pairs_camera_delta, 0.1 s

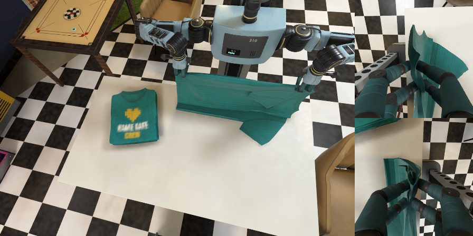R 24 -244 1014, 12 30 94, 20 -94 28, 0, tips 18 -7 129, 19 9 129, -19 1 126, -19 -16 128. L 583 -153 914, 12 31 94, -20 94 -28, 0, tips 19 7 130, 19 -8 130, -19 5 127, -19 20 129. Base. Camera 1064, -10 -41 -91

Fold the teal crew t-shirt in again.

R: position x=+1 y=-6 z=+2 rotation rx=+0.4 ry=+0.1 rz=-0.1 thumb thumb_x=+0 thumb_y=+28 thumb_z=-19 index index_x=+0 index_y=-39 index_z=-31 middle middle_x=+0 middle_y=-29 middle_z=-24 ring ring_x=+0 ring_y=+33 ring_z=-20 | L: position x=+2 y=-7 z=+2 rotation rx=+0.5 ry=+0.0 rz=-0.1 thumb thumb_x=+0 thumb_y=-29 thumb_z=-19 index index_x=+0 index_y=+39 index_z=-31 middle middle_x=+0 middle_y=+30 middle_z=-29 ring ring_x=+0 ring_y=-37 ring_z=-22 | base forward=+0 left=+0 turn_left=+0.0
